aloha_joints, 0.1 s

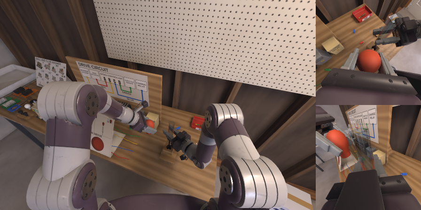R joints 0 21 57 110 -38 -87 -4, 457 -54 270, 78 61 -15, 62 -79 0, 32. L joints -3 18 16 113 72 39 52, 453 35 308, 22 -61 -76, -94 -33 0, 55. Torso joints 803. Base. Camera 24 1 882, 72 0 -70, 0 -100 0
[-0.054, 0.316, 0.288, 1.970, 1.254, 0.681, 0.901, 0.59, 0.007, 0.360, 0.988, 1.911, -0.662, -1.518, -0.077, 0.34, 0.803, 0.000, 0.000, 0.000]

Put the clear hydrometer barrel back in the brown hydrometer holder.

[-0.054, 0.315, 0.288, 1.971, 1.254, 0.682, 0.900, 0.49, 0.004, 0.378, 0.998, 1.896, -0.660, -1.527, -0.085, 0.00, 0.803, 0.000, 0.000, 0.000]
